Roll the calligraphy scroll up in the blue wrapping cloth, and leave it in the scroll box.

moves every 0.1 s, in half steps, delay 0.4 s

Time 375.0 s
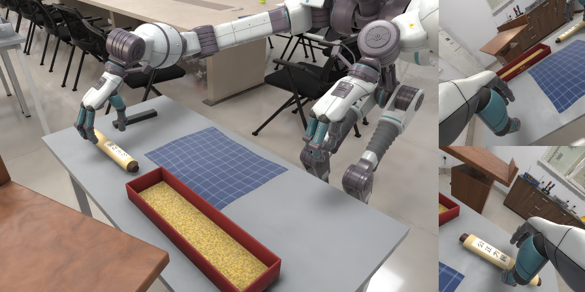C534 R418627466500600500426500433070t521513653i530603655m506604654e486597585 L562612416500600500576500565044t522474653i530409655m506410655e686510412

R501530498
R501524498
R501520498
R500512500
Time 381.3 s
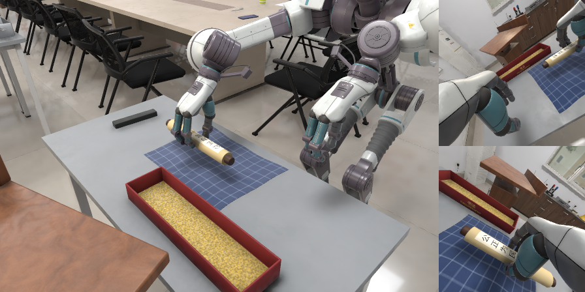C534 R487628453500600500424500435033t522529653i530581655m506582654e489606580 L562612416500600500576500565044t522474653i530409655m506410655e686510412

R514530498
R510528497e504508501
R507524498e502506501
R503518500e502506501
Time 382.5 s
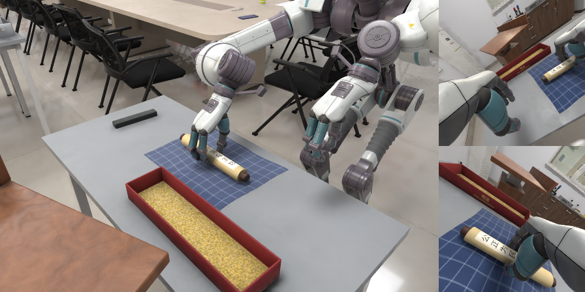C534 R494639451500600500424500435033t522528653i530581655m506582654e491612579 L562612416500600500576500565044t522474653i530409655m506410655e686510412

Rt500499500i500501500m500501500
hold
Rt500500499i499501500m500501500
Rt500499500m500501500
Rt500496500i500505500m500505500
Rt500492500i500511499m500509500
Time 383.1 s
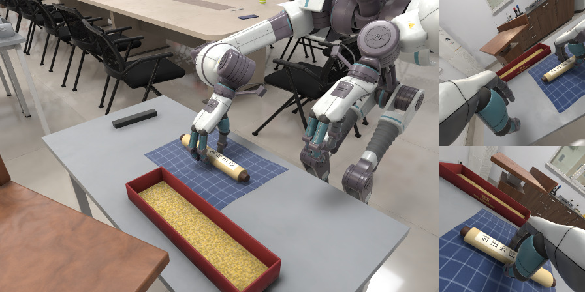C534 R494639451500600500424500435037t522526653i530583655m506584655e491612579 L562612416500600500576500565044t522474653i530409655m506410655e686510412

Rt500492500i500512499m500511500
Rt500496500
Rt500499500
Rt500502500
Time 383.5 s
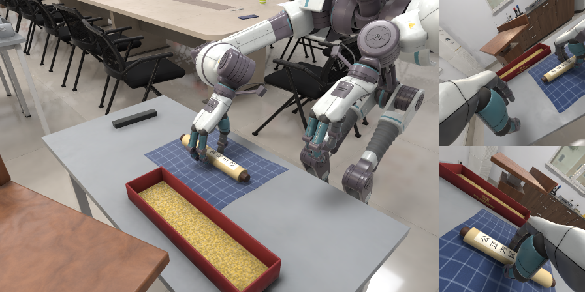C534 R494639451500600500424500435046t521522653i529589655m506589655e491612579 L562612416500600500576500565044t522474653i530409655m506410655e686510412

Ri501500500
hold
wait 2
R500494500
R500484500
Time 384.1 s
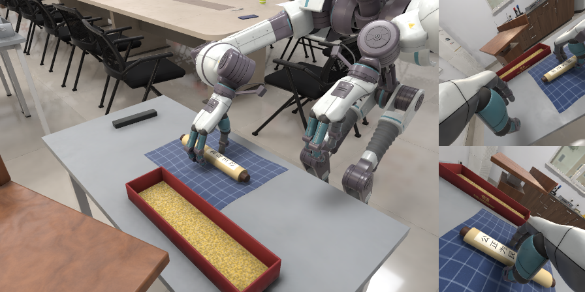C534 R494639451500600500424500435056t521520653i530597654m506596655e491612579 L562612416500600500576500565044t522474653i530409655m506410655e686510412

R502476501
R502470501502500501500
R502466501
R502466501
R502468501
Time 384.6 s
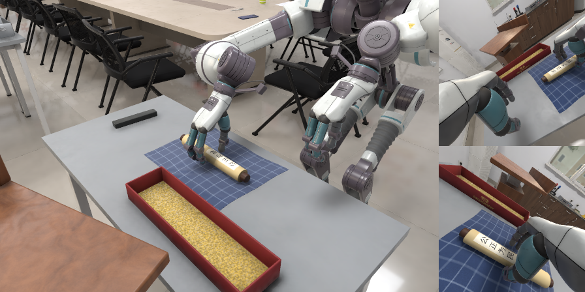C534 R494636451500600500424500435056t521520653i530597654m506596655e490611578 L562612416500600500576500565044t522474653i530409655m506410655e686510412

R502472501
R500482503e497484498
hold
R500498500
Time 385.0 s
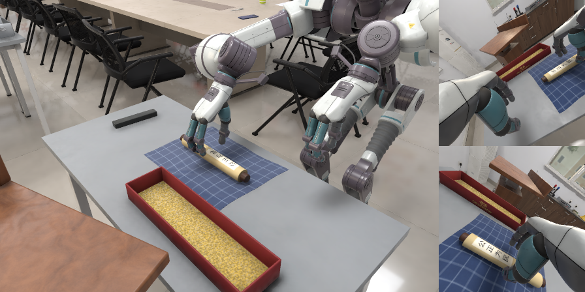C534 R495629452500600500424500435056t521520653i530597654m506596655e490608577 L562612416500600500576500565044t522474653i530409655m506410655e686510412

hold
hold
R499498512t500503500i500497500m500496500 L493502510t500497500i500503500m500503500
R499496522t500505500i500495500m500495500 L483506519t500494499i500504499m500502499
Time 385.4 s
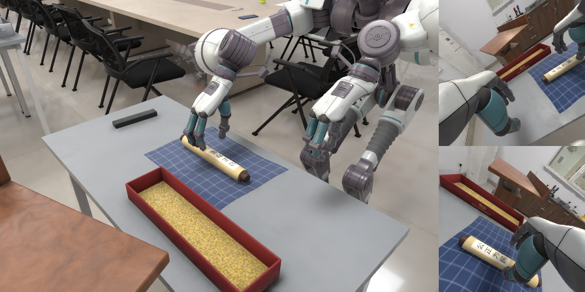C534 R495626452500600500424500435056t521520653i530597654m506596655e489606577 L562612416500600500576500565044t522474653i530409655m506410655e686510412

R499496532500502500500m500495500 L474510528t500499500i500501500m500501500
R499498537t500504500i500496500m500495500 L469514531t500499500i500502500m500501500
R500498540t500504500i500496500m500496500 L465516533t500492499i500506499m500503500
R499498542t500504500i500496500m500497500 L463518535t500501500i500501500m499500500e449514491
R500500546t500502500i500499500 L461522538m500500501e453542476
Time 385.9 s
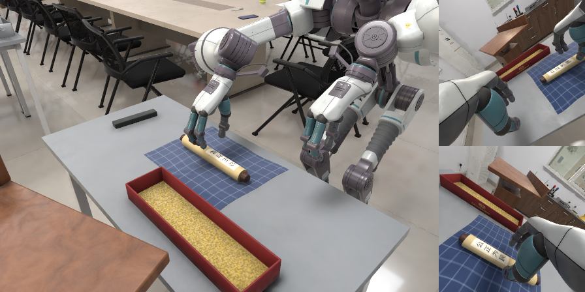C534 R495625455499600500424500435049t522523653i530593654m506592655e489606580 L559613419500600500576500565038t522470652i530413654m506412654e681508412

R502502547t500508498i500495499m500496499 L460526540t500504501m500499500e451554472
R501502548t499500500i500501500m500499500 L458526539e446546479
R501504548t500505499i500497499m500498499 L460528540e445546480
R499510547t500497501i500501501m500502500 L463530539e448548483
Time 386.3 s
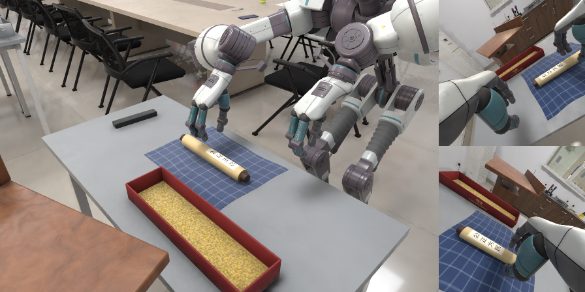C534 R494625463499600500423500436041t522527653i530589654m506588655e488606586 L553616425500600500576500565032t522467652i530416654m506414654e672509411

R499516544 L466534535e451556482
R503524540 L469536531e456562482
R502524537t500499500 L470534530e458558486
R503528535 L473536529e458546493
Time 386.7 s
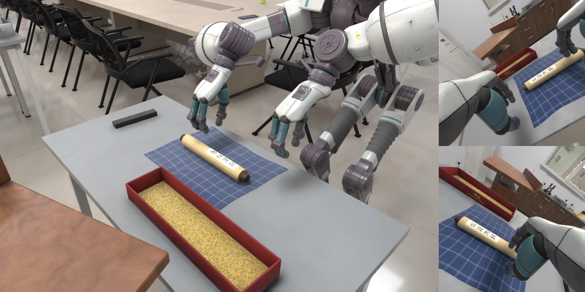C534 R495626474499600500423500436034t522532653i530586654m506585654e488606600 L543622435500600500576500565037t522471653i530413654m506413654e657521405

R504524531e505500539 L475532526e461542495
R502524527 L479528521e472546491
R501518521 L483522515e476536495
R503514512 L491516508
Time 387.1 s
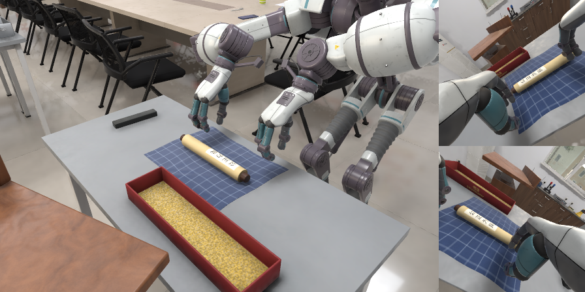C534 R495631483499600500423500436038t521529653i530587655m506587654e489608609 L536630442500600500576500565037t522471653i530413654m506413654e647533403

hold
hold
hold
R497506498 L501508498
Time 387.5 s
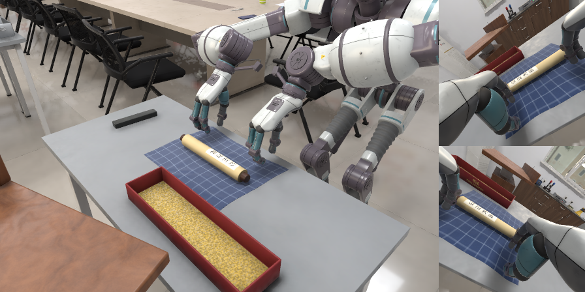C534 R495635488499600500423500436038t521529653i530587655m506587654e490608615 L532635446500600500576500565037t522471653i530413654m506413654e642540402

R494514498498498499500 L498518499
R497520498 L498522499e499524494
R498520499 L500520500e500532493
R500518500 L503518500e504534491
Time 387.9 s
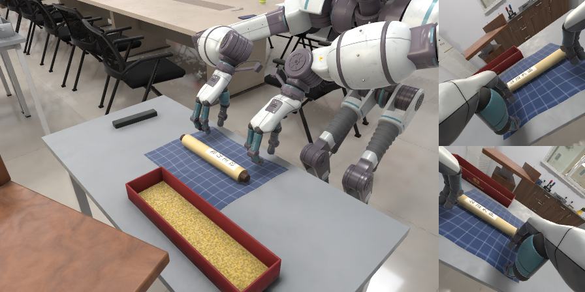C534 R496636488499600500423500436038t521529653i530587655m506587654e490608615 L531635446500600500576500565037t522471653i530413654m506413654e642540402

R500510500 L500512500e503528492
R502512501 L502514501
R499508502 L500508500
R499508502 L500508500
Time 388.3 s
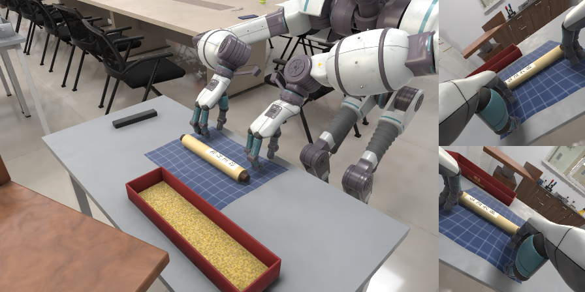C534 R495640488500600500424500435038t521529653i530587655m506587654e491610616 L531640446500600500576500565037t522471653i530413654m506413654e642546400

hold
R500506500 Li500499500
Lt500501500
hold
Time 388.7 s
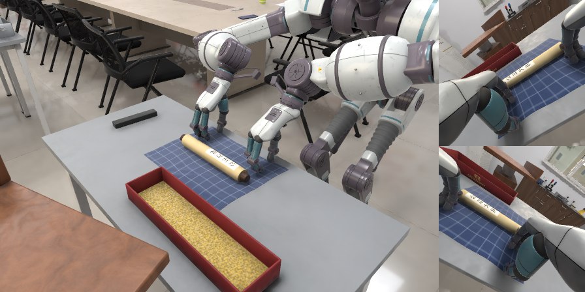C534 R495642488500600500424500435038t522529653i530587655m506587654e491610617 L531642446500600500576500565037t522471653i530413654m506413654e642549400

hold
R500504500t500501500i499497499m500499500 L499506502t500499500i500501500m500501500
R502504501t500504500i500494500m500496500 Lt500496500i500504500m500504500
R503502502i500495500 L503506502
R505502504t500504500i500496500m500496500 L505506504t500496500i500504500m500504500
R506504505t500504500i500494500m500496500 L506506505t500496500i500504500m500504500
R506504505m500496500 L505506506t500496500i500505500m500504500
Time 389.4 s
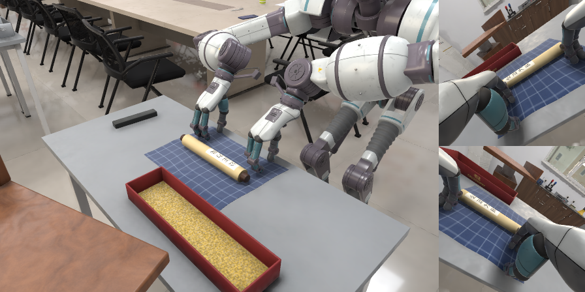C534 R495642488500600500424500435035t521530653i530585654m506586654e491610617 L531642446500600500576500565036t521470653i530414654m506414654e641549400

R508504506t500503500i500494500m500496500 L507506508i500505500m500504500
R507504508t500503500i500494499m500496500 L507504508t501497500i500505500m500504500
R505504506t500504500i500493499m500496500 L506506505t501497500i500506499m500504500
Rt500504500i500494500m500496500 L505506504t500497500i500506499m500504500
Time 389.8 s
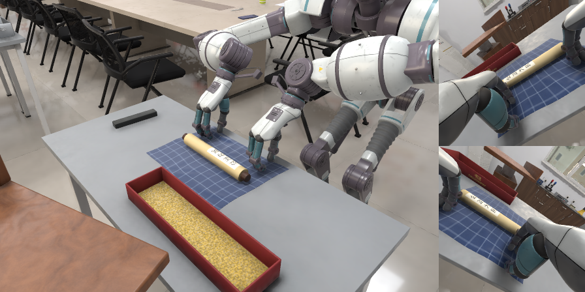C534 R496642489500600499424499435026t522535653i530580655m506581654e491611617 L532642447500600500576500565027t521466653i530417655m506419654e642549400

Rt499503500i500496500m500496500 Lt500497500i500506500m500504500
Rt499503500i500495500m500496500 Lt500497500m500504500
Rt499504500i500495500m500496500 Lt500497500i500505500m500504500
Rt500505500i500495500m500496500 Lt500497500i500506499m500505500
